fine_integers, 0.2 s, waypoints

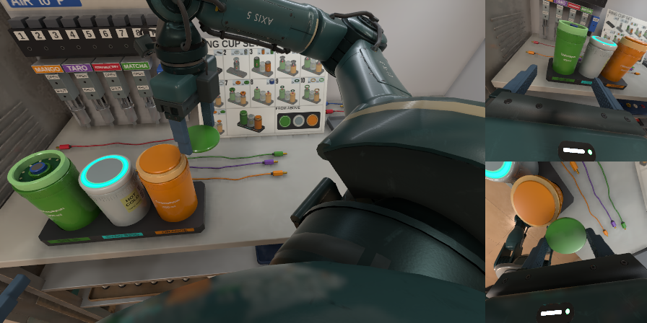R 358 -241 231, -1 0 -100, 36 -93 0, 74. L 433 127 126, 65 -73 -18, -75 -67 0, 105. Base. Head -48 46. Camera 84 -60 484, 47 -52 -72, -74 -67 0
35848,-24069,23104,-30862,-5724,141,7432,43325,12694,12621,18952,-8491,15828,10519,0,0,0,-8324,7981

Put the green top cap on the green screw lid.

39976,-18687,23613,-31032,-4642,30,6442,43396,12625,12740,18868,-8526,15827,10519,24,17,0,-8310,7977
